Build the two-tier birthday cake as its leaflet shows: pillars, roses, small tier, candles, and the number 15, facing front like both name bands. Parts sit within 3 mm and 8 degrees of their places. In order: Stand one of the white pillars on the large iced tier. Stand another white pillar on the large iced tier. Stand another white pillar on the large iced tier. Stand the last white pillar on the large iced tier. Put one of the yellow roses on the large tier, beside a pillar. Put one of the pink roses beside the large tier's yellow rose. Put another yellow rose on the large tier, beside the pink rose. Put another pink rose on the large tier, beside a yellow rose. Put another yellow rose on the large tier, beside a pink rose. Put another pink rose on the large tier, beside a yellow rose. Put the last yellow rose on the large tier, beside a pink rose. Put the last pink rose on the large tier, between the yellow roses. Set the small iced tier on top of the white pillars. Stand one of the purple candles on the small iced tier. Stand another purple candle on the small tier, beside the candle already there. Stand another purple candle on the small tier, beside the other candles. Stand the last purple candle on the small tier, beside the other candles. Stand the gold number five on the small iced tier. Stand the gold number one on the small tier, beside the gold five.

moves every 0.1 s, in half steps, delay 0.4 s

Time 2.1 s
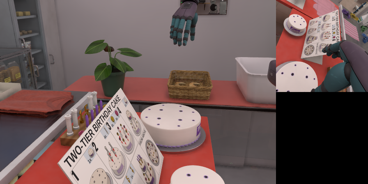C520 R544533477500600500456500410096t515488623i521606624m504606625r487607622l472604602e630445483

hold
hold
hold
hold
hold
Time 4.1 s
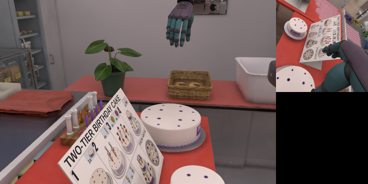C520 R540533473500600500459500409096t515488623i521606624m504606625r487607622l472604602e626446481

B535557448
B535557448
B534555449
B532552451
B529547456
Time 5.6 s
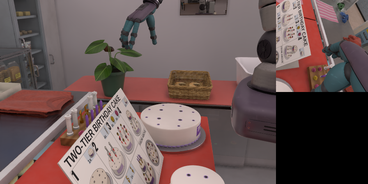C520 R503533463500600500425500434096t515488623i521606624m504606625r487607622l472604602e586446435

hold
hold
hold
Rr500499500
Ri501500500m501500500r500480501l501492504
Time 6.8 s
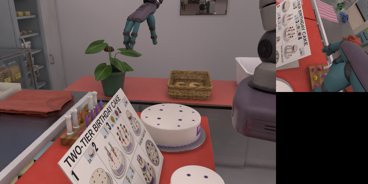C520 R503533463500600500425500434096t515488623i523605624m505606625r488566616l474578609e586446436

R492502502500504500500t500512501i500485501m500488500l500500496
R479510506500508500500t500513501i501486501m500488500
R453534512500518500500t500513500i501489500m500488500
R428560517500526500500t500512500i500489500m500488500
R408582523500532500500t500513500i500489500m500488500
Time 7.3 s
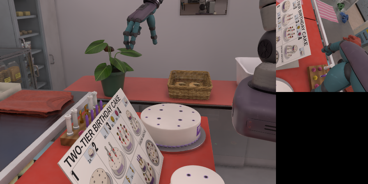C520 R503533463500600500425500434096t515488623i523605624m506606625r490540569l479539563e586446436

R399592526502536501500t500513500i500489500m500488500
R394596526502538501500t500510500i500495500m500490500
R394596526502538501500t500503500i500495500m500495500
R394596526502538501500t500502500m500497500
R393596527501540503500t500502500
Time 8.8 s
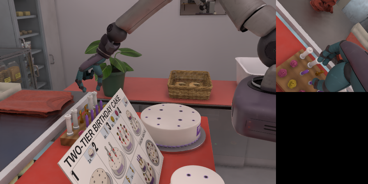C520 R450579477501600499400501492038t515521624i524573625m507574625r490540566l479539560e543475456

hold
hold
R499502502
hold
hold
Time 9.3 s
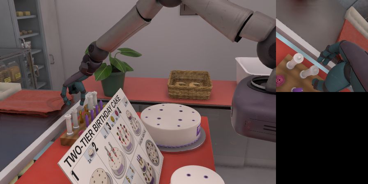C520 R432595481501600500401501513039t515520624i524573625m507574625r490540566l479539560e526492450

hold
hold
hold
hold
R503496502
hold
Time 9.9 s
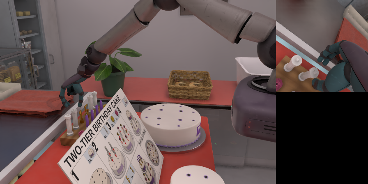C520 R431596482500600500401500515039t515520624i524573625m507574625r490540566l479539560e524494449

hold
R503520499497500501500
R504540498
R504556498
R503558499
R503548499
R503536499
R503518499
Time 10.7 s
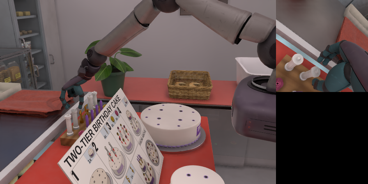C520 R431600482500600499401500515039t515520624i524573625m507574625r490540566l479539560e524495450

hold
hold
R503500499t500505500i500495500m500495500
hold
Rt500505500i500495500m500495500
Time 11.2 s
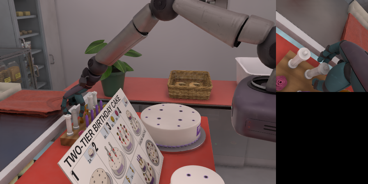C520 R431608482500600499401500515039t515520624i524573625m507574625r490540566l479539560e523502452

Rt500504500i500495500m500495500
Rt500504500i500495500m500495500
Rt500504500i500494500m500495500
Rt500504500i500494500m500495500
Rt500504500i500494500m500495500
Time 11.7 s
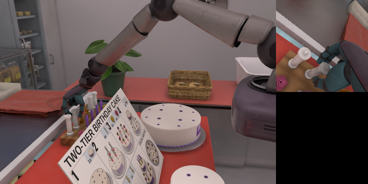C520 R431608482500600499401500515028t515525624i524568626m507568625r490540566l479539560e523502453

Rt500504500i500494500m500495500
Rt500499500i500499500m500495500
R503496499t500503499i500497499m499499499
R503482499t501509497i499496498m499498498r500500498l500500498
R503462499t501513497i499495498m499497498r500500497l500500497
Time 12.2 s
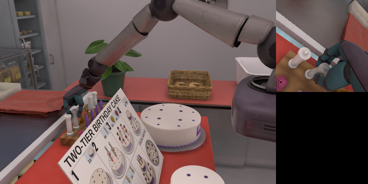C520 R431608482500600499401500515015t515530625i524560626m507561625r490540566l479539560e523502453

R504428501t501511497r500500497l501500497
R510400499500502500500i499494498r500500497l501501497
R532380499500506500500m500495498r500500497e529406464
R558376495500512500500r500500497l500500498e544388459
R587384493500518500500r500500497l500500498
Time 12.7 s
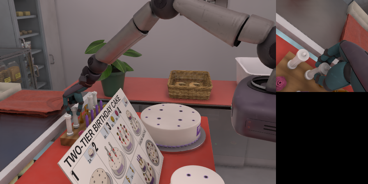C520 R431605482500600499401500515012t515532624i524558625m506559625r490540564l479539558e523500452

R606398491500522500500t501511497i498493498m500495498l500500498
R625426492500526500500t501513496i498492497m500494497r500501497l500501498
R636454490498528499500l500501498
R643478487499530497500
R646492486499530497500r500501499l500501499
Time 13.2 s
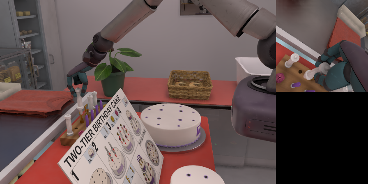C520 R440583481499600500402499522012t515532624i524558625m506559625r490540559l479540554e530481446

R649498486499532497500
R649500486498532499500
R650500487500532500500m500495498r499502499
R648500488500530500500
R648502488499530497500
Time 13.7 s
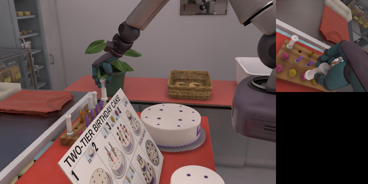C520 R467575479499600500409500541011t515532624i524558625m506559625r490541557l478541551e546462439

R646508486499530497500
R643528487499530497500
R633548488500528500500
R608556490500522500500
R575550492500514500500e522516553
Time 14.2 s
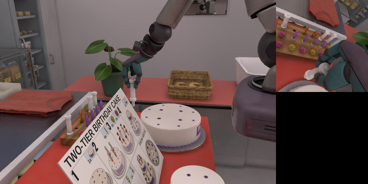C520 R496575476499600499420500559011t515532624i524558625m506559625r490543556l478542551e562452436

R542532494e511514538
R521516497498504499500
R509506497
hold
hold
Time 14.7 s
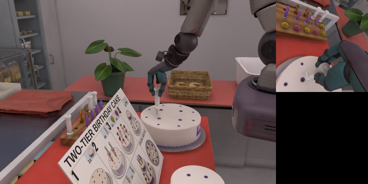C520 R517584474499600500430500571011t515532624i524558625m506559625r490543556l478542551e571451442

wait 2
R502504501502500501500
R500508500502500504500
R501512498
R501512498
R503514499499500502500
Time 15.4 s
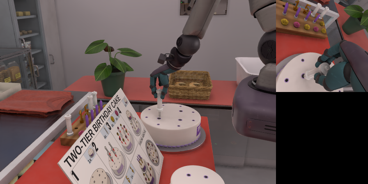C520 R519585474500600499431501572011t515532624i524558625m506559625r490543556l478542551e572452444

R502514501
R503514499t500513496
R501512498
R501512498
R501512498
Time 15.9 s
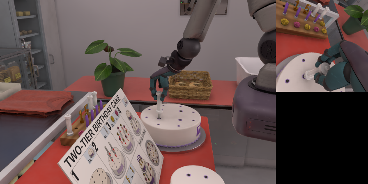C520 R519588474498600500431499572011t515532624i524558625m506559625r490543556l478542551e572454448

R503514499
R503514499
R503514499
R503514499
R501512498
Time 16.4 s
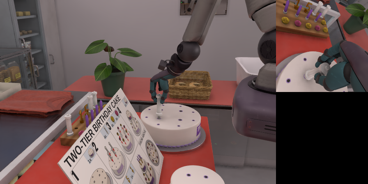C520 R519591474498600499431499572011t515532624i524557625m506559625r490543556l478542551e570456451

R501512498
R503510499
R503506499
hold
hold
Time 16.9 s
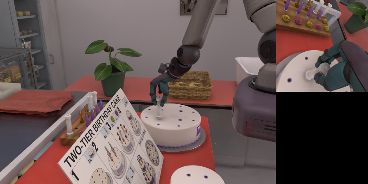C520 R519593474498600499431499572011t515532624i524557625m506559625r490543556l478542551e569459454

R503498499t501509497i499495498m500496498
R503496499t500503500i500499500m500499500
R503494499t500499500i500501500m500501500
R503490499t500497500i500503500m500503500
R501478498t500495500i500506500m500506500
R501460498t500487500i501516500m500515500r500499502l500499504
R492440497500498500500t500491500i500513500m500511500r500498506l500499503
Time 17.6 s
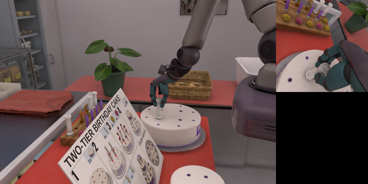C520 R519594474498600499431499572012t515531624i524558625m506559625r490543556l478542551e569459455

R478430497502494501500r500499504l501498506
R443442496500490500500t501500500r501497504l501499504
R412464495500484500500r500498504l500500503
R385484493500478500500l500500502
R371494491500476500500r500500502
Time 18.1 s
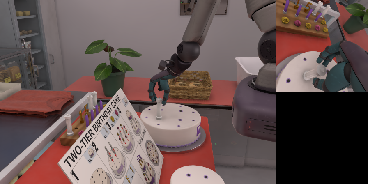C520 R519590474498600499431499572033t514522624i525570626m506571625r490542557l478541553e571455450

R364496491500474500500r500501501
R364498489501474498500r500501501l501500501
R362498490503474499500r500501501
R364498489502474501500
R362498490502474501500r500500501
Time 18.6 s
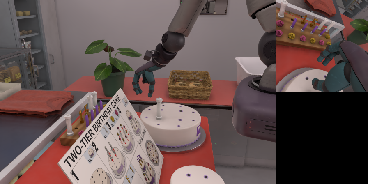C520 R501582473498600499423499564039t515520624i524574625m506574625r490539564l478539559e564453441

R362498490502474501500
R362498490502474501500
R365504490500474500500
R367520491500474500500e417574491
R371542491502476501500
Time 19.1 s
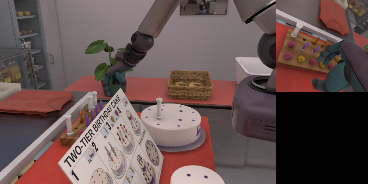C520 R474582471499600499413500549039t515520624i524574625m506574625r490540566l479539560e547460436

R376560492502476501500
R386570491502478501500
R412560495502482501500
R440544496501488503500
R468524498
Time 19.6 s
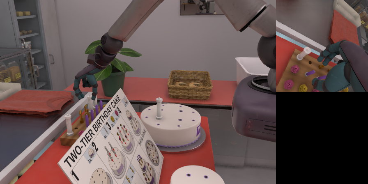C520 R446585470500600500406501533039t515520624i524574625m506574625r490540566l479539560e531473433

hold
hold
R502500501500500500500
hold
hold
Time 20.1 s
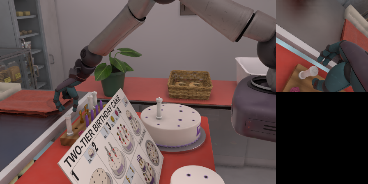C520 R429596468500600500402500522039t515520624i524574625m506574625r490540566l479539560e520489435

hold
R503520502
R503540502
R503556502
R502556501
